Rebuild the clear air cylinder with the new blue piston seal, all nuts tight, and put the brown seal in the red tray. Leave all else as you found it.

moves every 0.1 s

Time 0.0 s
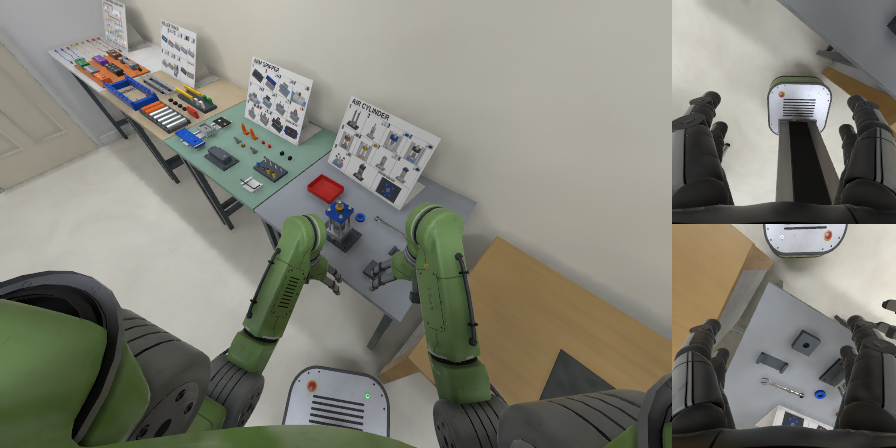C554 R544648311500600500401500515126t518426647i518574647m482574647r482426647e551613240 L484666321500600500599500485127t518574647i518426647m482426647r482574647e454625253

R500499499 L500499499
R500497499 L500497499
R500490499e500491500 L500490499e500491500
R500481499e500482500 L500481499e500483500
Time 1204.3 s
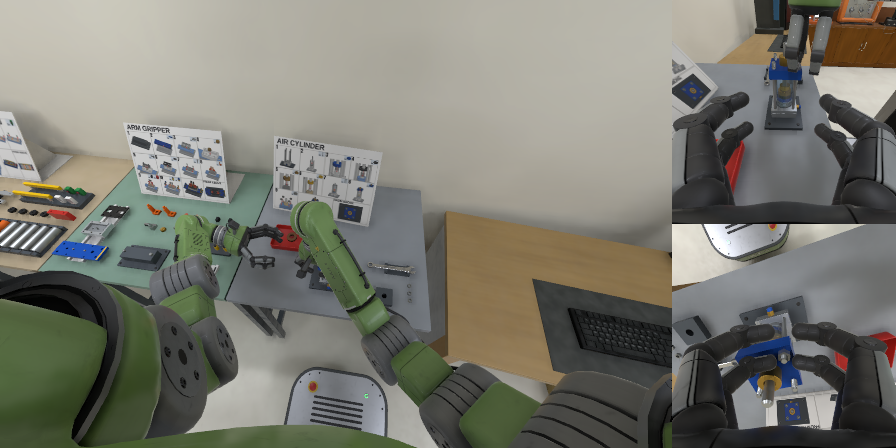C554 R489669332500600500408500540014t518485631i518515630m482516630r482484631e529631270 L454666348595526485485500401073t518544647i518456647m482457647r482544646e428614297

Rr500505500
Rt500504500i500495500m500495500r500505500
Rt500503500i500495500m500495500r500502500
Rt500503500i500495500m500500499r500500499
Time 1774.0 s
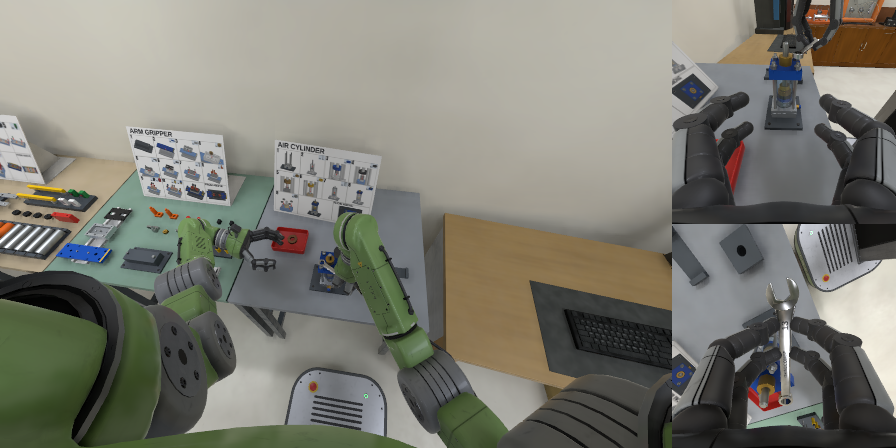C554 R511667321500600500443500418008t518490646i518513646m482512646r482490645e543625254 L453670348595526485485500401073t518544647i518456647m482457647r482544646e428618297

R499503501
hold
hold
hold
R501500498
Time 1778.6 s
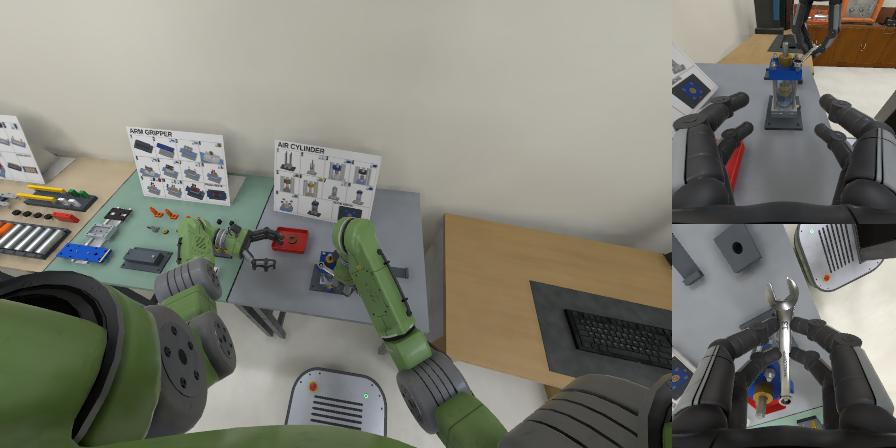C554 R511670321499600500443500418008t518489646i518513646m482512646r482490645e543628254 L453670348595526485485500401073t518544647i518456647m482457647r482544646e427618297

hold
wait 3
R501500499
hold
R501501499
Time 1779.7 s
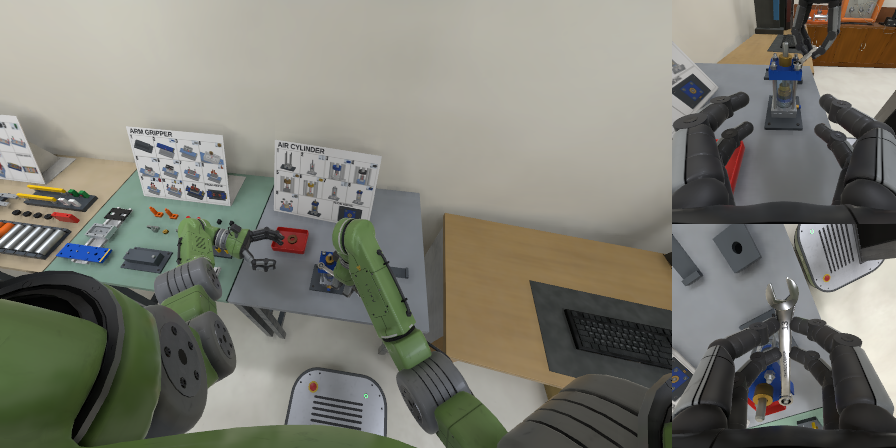C554 R511671321500600500443500418008t518489646i518513646m482512646r482490645e543628254 L453670348595526485485500401073t518544647i518456647m482457647r482544646e427618298

hold
R500501499
hold
hold
hold
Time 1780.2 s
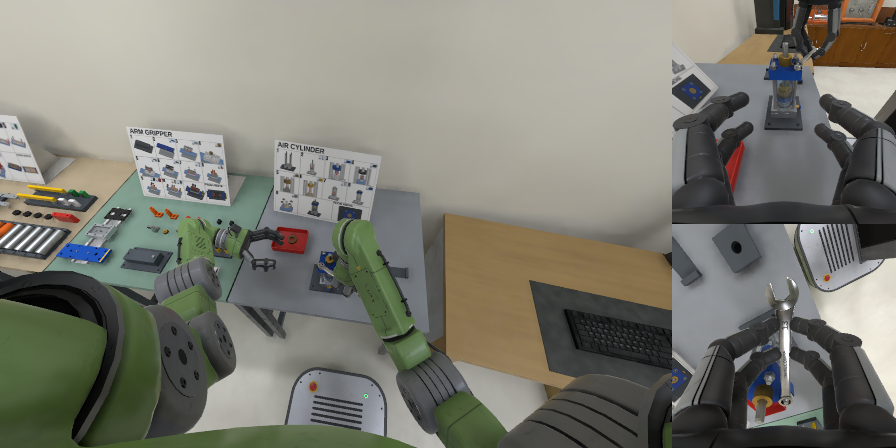C554 R511671321499600500443500418008t518489646i518513646m482512646r482490645e543628254 L453670348595526485485500401073t518544647i518456647m482457647r482544646e427618298

R499500497500502500500
R498500495500505500500
R497499494501507500500
R497499494501507500500
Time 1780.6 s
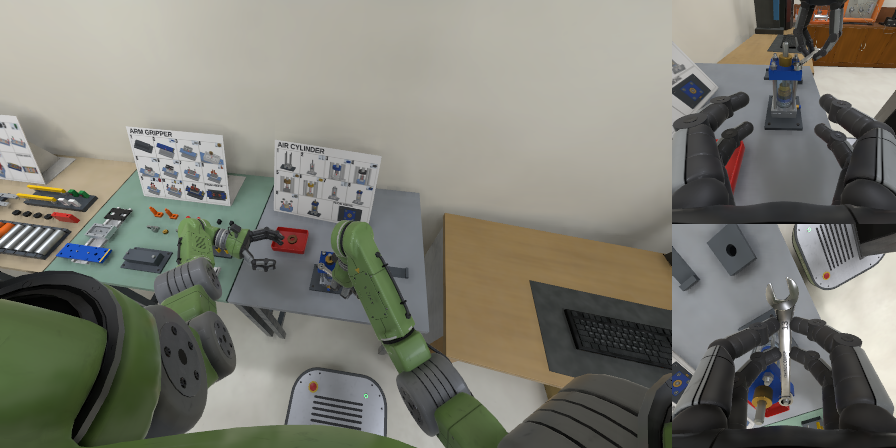C554 R510672320499600500438500422008t518489646i518513646m482512646r482490645e543629253 L453670348595526485485500401073t518544647i518456647m482457647r482544646e427618298

R497499494500507500500
R496500493499507500500
R496500493500507500500
R495500493500507501500
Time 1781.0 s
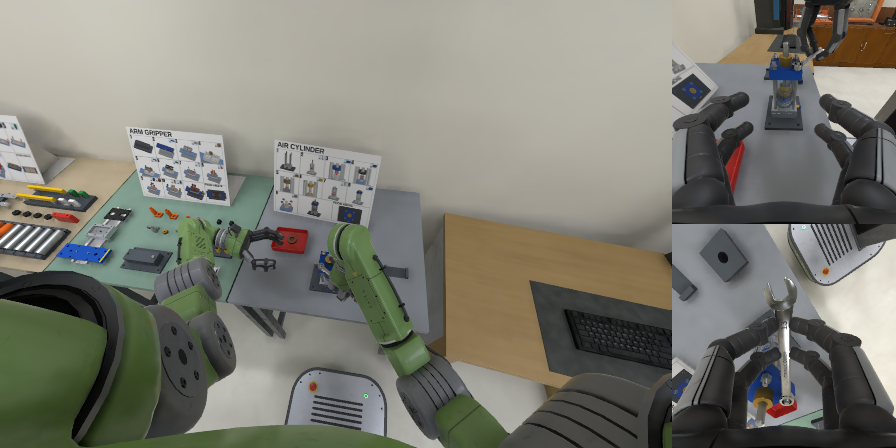C554 R508672318500600500432500427008t518489646i518512646m482512646r482490645e543629252 L453670348595526485485500401073t518544647i518456647m482457647r482544646e427618297

R495500492500507501500
R494500492500507500500
R494500493500507500500
R495500493499508501500
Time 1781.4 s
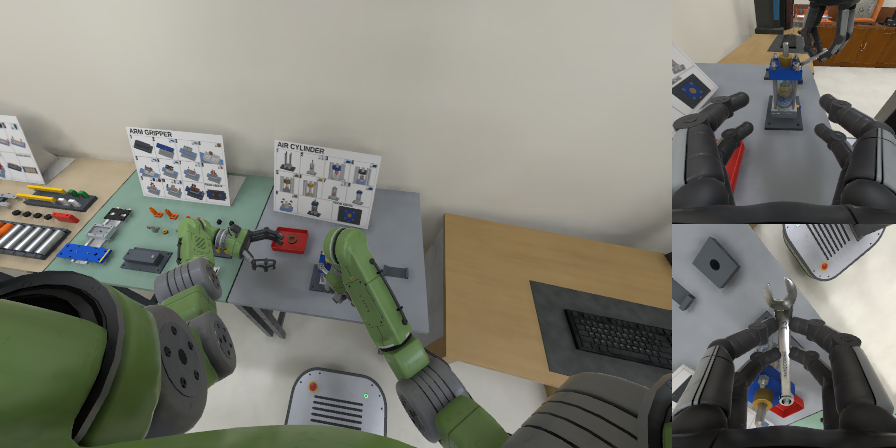C554 R506672316500600501424501435008t518488647i518512646m482512646r482489646e543630251 L453670348595526485485500401073t518544647i518456647m482457647r482544646e427618297

R495500493499508501500
R494500493500507500500
R494500493500507500500
R493500494500507501500t501535478i499453461m499453462r499544466
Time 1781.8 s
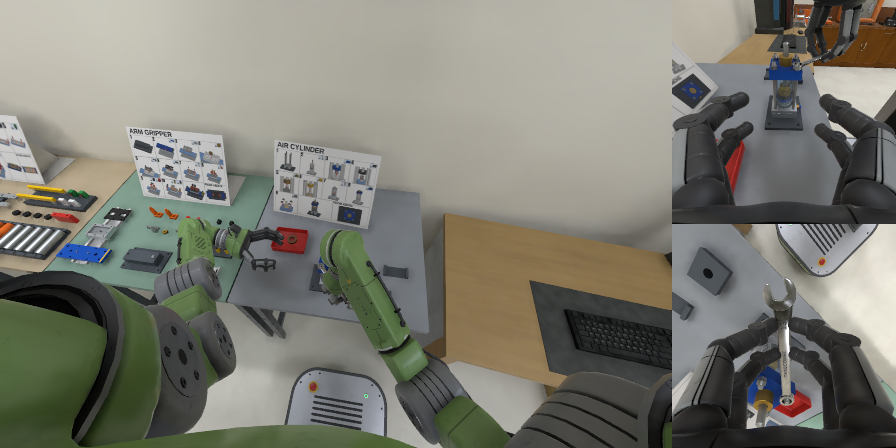C554 R505671315500600501419501442008t518488647i518512646m482512646r482489646e543631250 L453670348595526485485500401073t518544647i518456647m482457647r482544646e427618297

R493500494500507501500
R493500494500507501500
R493500494499508500500
R493500494499508500500
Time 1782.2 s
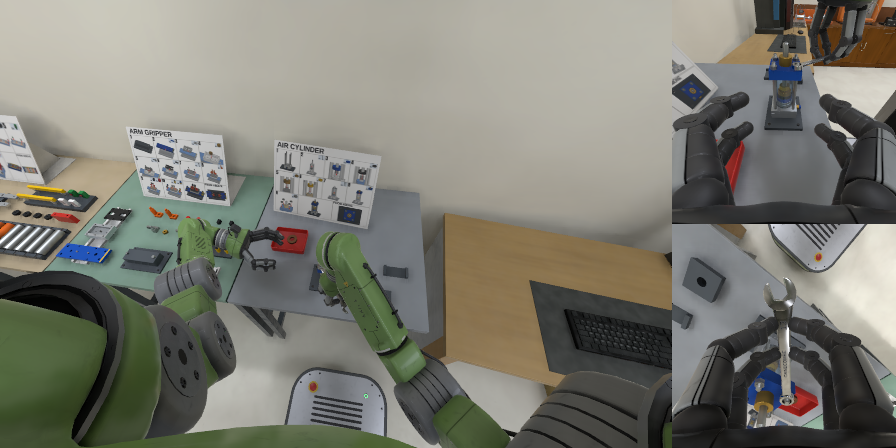C554 R502672314500600501413500452008t519488647i518512646m482512646r482489646e542631250 L453670348595526485485500401073t518544647i518456647m482457647r482544646e427618297

R493500494500508501500
R493500494500507501500
R492500495500507501500
R492501495500508500500
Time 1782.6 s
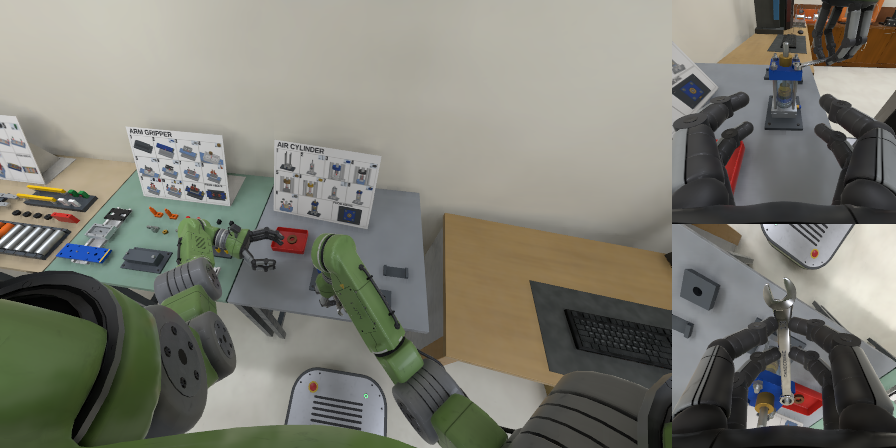C554 R500672312500600501408500460008t519488647i518512646m482512646r482489646e541632250 L453670348595526485485500401073t518544647i518456647m482457647r482544646e427618297

R492500495500508500500
R492500495499507501500
R492500495499507501500
R492500495500508501500
